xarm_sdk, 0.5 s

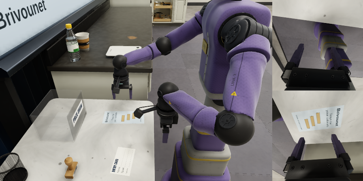R 419 -59 877, -1 0 -100, 100 5 -1, 68. L 234 172 886, 0 0 -100, 0 -100 0, 68. Camera 298 674 1401, 6 -83 -55, -100 -7 -1
right.set_servo_cartesian([419.1, -59.4, 876.9, -179.6, 0.0, 92.9])
right.set_gripper_position(850)
left.set_servo_cartesian([234.1, 171.6, 885.8, 180.0, 0.1, 0.0])
left.set_gripper_position(850)

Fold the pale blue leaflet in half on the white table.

right.set_servo_cartesian([419.2, -59.6, 828.1, -179.6, 0.0, 92.9])
left.set_servo_cartesian([233.9, 171.6, 836.8, 180.0, 0.1, 0.0])
